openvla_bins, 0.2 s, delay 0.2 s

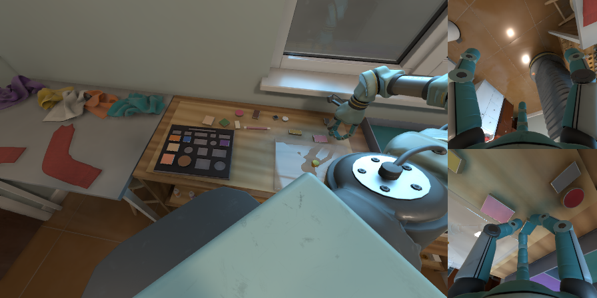R 461 -67 728, 0 58 81, 100 -4 3, 22, tips 0 -9 147, 21 11 147, -20 13 149. L -648 167 195, 0 59 81, 20 -79 57, 142, tips 0 82 147, 71 -41 147, -71 -41 147. Base. Head -34 54. Camera 599, 0 -58 -81

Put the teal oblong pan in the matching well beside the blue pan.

86 121 122 128 145 151 13 128 128 128 129 129 129 126 127 127 128 128 128 128 128 128 255 128 128 128 128 128 128 128 128 128 128 128 128 128 128
